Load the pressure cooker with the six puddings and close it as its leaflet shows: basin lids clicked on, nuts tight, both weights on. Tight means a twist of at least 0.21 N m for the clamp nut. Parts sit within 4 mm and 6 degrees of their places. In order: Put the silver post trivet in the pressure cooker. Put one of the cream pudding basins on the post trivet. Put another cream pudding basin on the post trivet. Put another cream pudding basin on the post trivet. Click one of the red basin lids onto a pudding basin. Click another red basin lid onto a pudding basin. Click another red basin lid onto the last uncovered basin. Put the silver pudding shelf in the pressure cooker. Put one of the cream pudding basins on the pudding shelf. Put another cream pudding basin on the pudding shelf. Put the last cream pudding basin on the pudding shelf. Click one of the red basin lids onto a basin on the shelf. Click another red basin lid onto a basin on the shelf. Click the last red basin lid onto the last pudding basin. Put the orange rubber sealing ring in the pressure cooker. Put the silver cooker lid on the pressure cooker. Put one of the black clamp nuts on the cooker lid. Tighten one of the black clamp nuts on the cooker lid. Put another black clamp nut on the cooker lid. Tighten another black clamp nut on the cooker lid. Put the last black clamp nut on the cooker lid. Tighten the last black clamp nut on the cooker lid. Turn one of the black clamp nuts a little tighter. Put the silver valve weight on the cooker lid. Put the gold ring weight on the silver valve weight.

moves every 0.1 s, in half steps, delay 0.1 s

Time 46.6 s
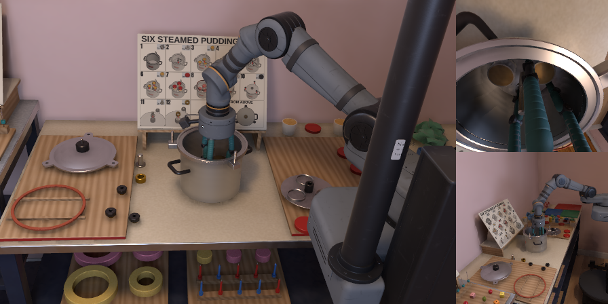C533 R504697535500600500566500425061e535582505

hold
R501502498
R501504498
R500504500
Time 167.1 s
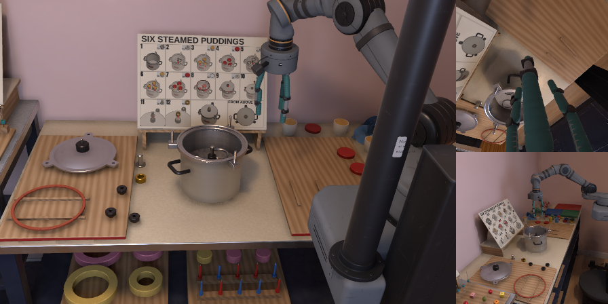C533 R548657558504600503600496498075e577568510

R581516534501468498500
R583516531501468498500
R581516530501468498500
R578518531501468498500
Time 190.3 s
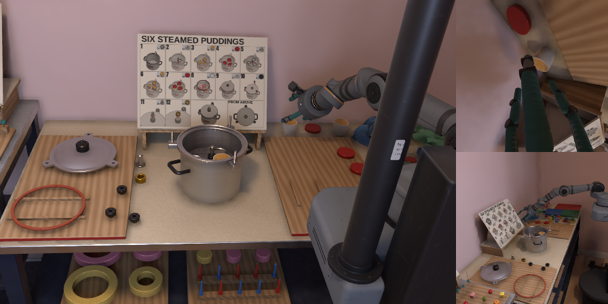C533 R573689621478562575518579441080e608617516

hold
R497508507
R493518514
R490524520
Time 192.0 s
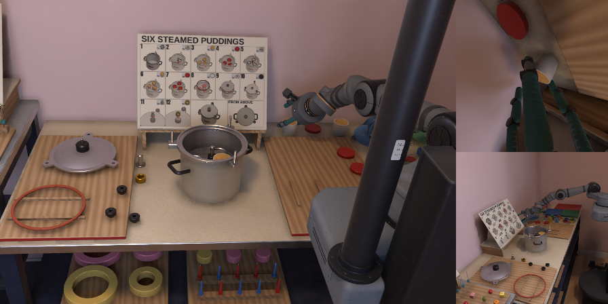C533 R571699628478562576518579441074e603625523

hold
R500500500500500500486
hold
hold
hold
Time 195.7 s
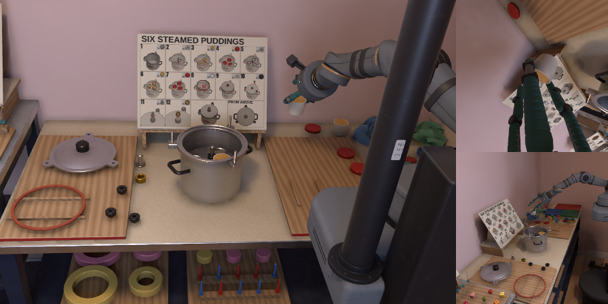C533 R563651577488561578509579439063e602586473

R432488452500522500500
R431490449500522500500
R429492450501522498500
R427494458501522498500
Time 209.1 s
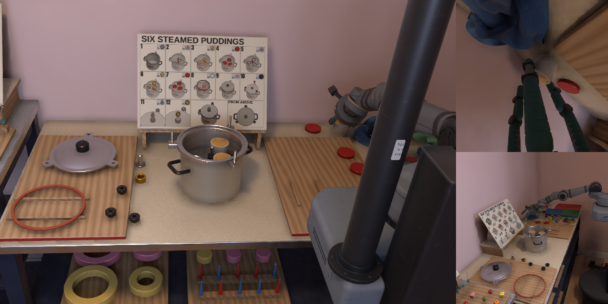C533 R620699633510561578492579439063e620631521

R497468492
R496458489
R496458489
R486458482500494500500
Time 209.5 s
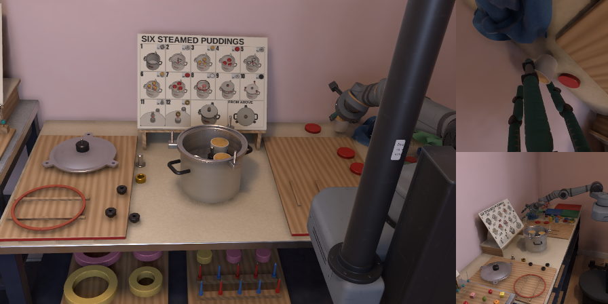C533 R620693631510561578492579439063e620627519

R475458474500486500500
R466452464500480500500
R459448456498476499500
R452446452497474501500
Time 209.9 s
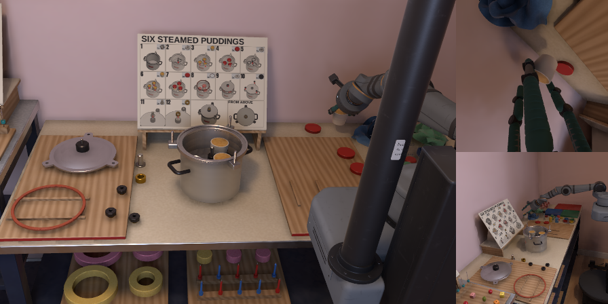C533 R615684626504561579498579439063e622617513

R448446451499472502500
R449448449499472502500
R450452447498472499500
R445456447498472499500
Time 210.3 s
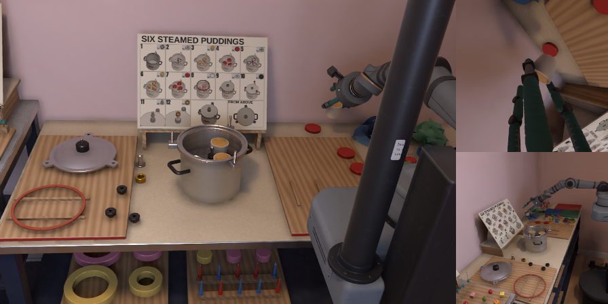C533 R604672615488561579510579440063e623600506

R440460449497472501500
R436462449497472501500
R431466449498474499500
R429472448500474500500
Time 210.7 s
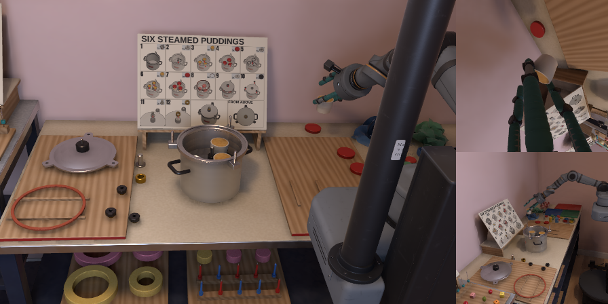C533 R591662604472561574522579443063e623584501

R427476449499474502500e486464487
R424480450497474501500
R424482450498474499500
R426486451500476500500
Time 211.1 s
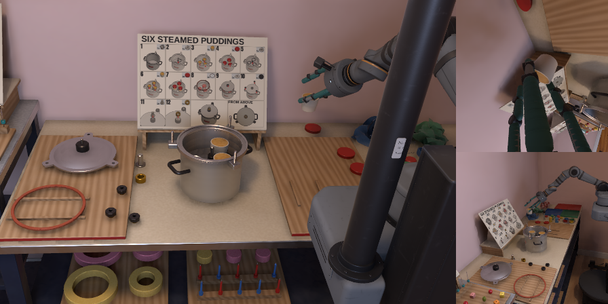C533 R575657593459561567532579448063e619576498

R427488449500476500500
R425488448500474500500e478484494
R424486450499474502500
R422488449497474501500
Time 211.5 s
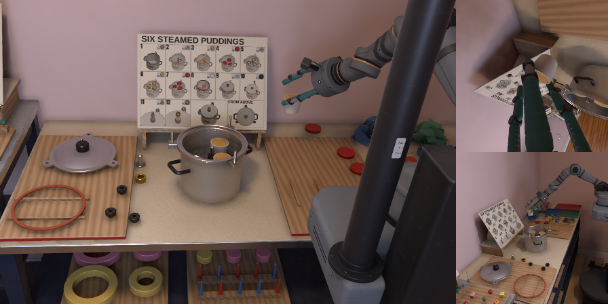C533 R559653582447561559542579455063e615571496

R424486450498476499500
R426488451500476500500e476490495
R427488449500476500500
R426488451500476500500
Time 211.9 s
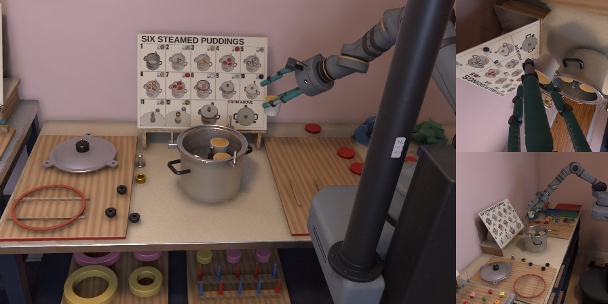C533 R542651572437562548549579463063e609568495

R422490454500476500500
R422490454500478500500
R425492453500480500500
R426496456500482500500
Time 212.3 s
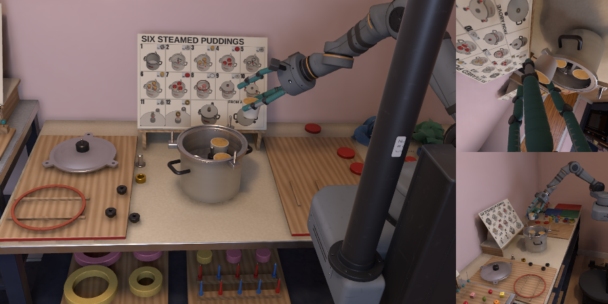C533 R525649561430562536555579472063e601565496

R425498457500482500500
R422500458499482502500
R422502458499482502500
R422504458500484500500
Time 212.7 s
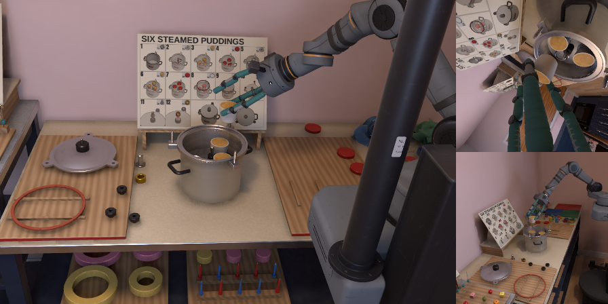C533 R508648552426562525559579480063e592565497

R424504459500484500500
R431510463502484501500
R446518470502486501500
R469530481
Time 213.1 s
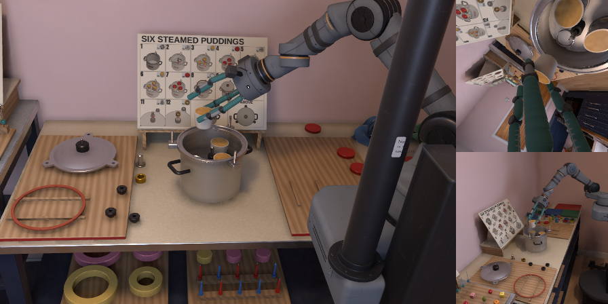C533 R491650543423562516561578488063e581567499

R490538493
R503536499
R504526500
R502512501
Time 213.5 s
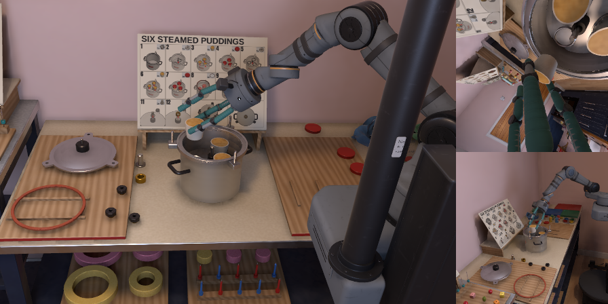C533 R487657540422562513561579490063e577573500

R500502500
R500500500
hold
R500502500
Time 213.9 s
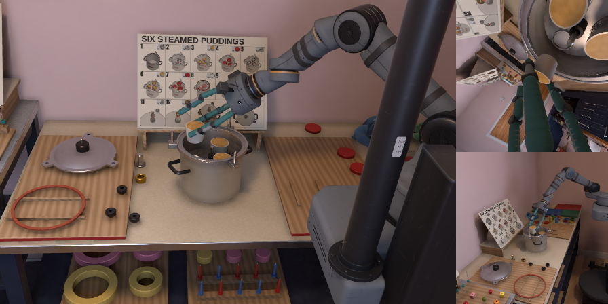C533 R487659540422562513561579490063e577575500

R501514498
R499530497
R499540497
R501544498
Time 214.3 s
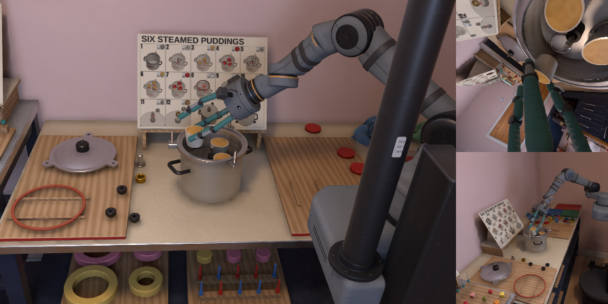C533 R487664540422562513561579490063e576577501

R500542500
R502538501
R502530501
R501522498
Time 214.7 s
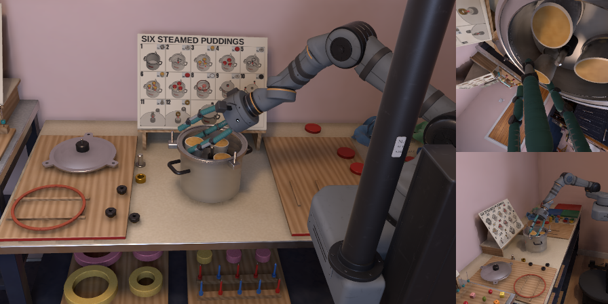C533 R487673540422562513561579490063e575584502

R501510498
R501502498
hold
hold
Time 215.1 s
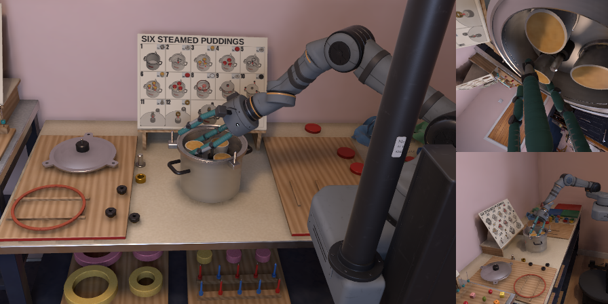C533 R487675540422562513561579490063e574587502

hold
R500500500
R500502500
R500504500
R500504500
R500504500
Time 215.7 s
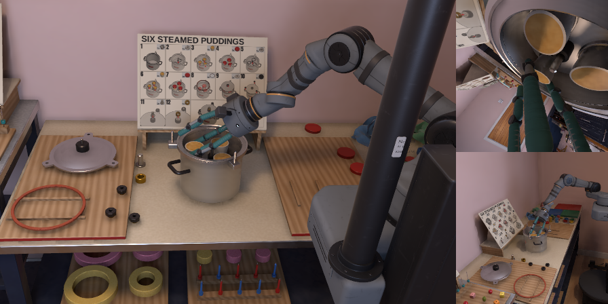C533 R487676540422562513561579490063e574587502

R503504499
R503504499
hold
R500502500
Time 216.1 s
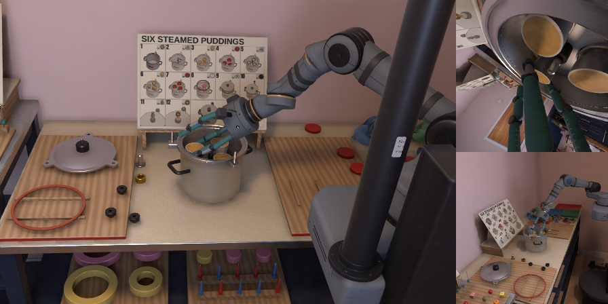C533 R487677540422562513561579490063e574588502

R500504500
R500504500
R500504500
R500504500
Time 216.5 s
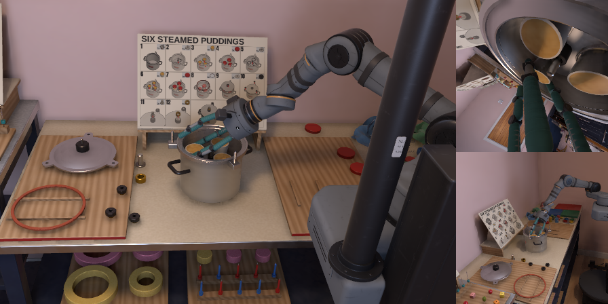C533 R487678540422562513561579490063e574589503

hold
R500504500
R500504500
R500504500
